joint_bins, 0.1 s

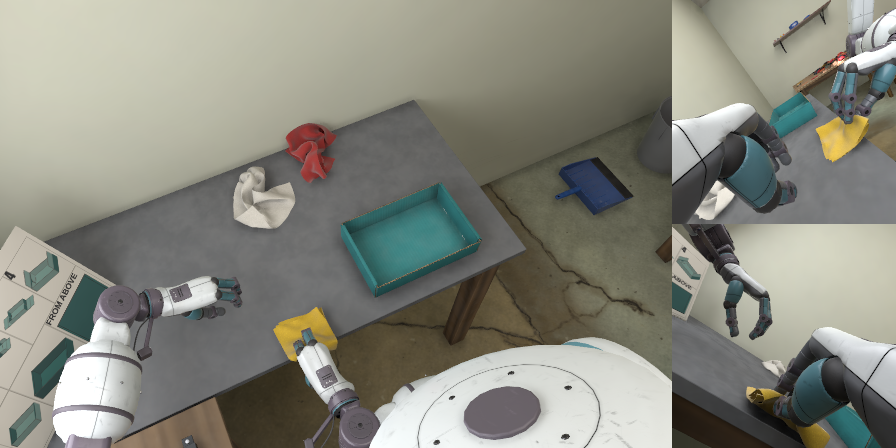R joints 34 26 -72 118 -61 -81 82, 524 35 787, 70 -6 -71, 71 -6 70, 0, tips 21 46 154, 30 65 155, 6 64 155. L joints 65 44 -53 83 119 -66 -81, 690 144 833, -2 -42 -91, 5 91 -42, 25, tips 21 -36 153, 30 -80 155, 6 -80 155. Torso joints 482. Base. Camera 112 144 2007, 46 -24 -85, -51 -86 -4

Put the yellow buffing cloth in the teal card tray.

129 127 131 131 135 127 122 0 128 128 128 128 128 128 128 128 128 128 128 128 128 128 128 128 52 128 128 128 128 128 128 128 128 128 128 128 128 128
